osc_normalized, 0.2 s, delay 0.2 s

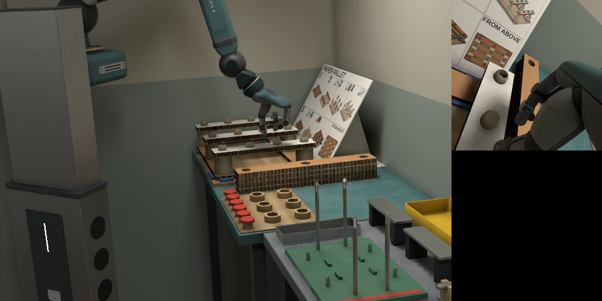R 311 -482 129, 6 -1 -100, 37 -93 3, 19, tips 21 4 124, 20 36 110, 5 40 64. Base. Camera -1339 -1273 563, 83 49 -25, 49 -87 -6

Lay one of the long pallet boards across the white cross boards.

[-0.037, -0.103, 0.050, 0.154, -0.049, -0.201, 0.61, 0.000, 0.000, 0.000, 0.000, 0.000, 0.000, 0.000, 0.000, 0.000, 0.000, 0.000, 0.000]
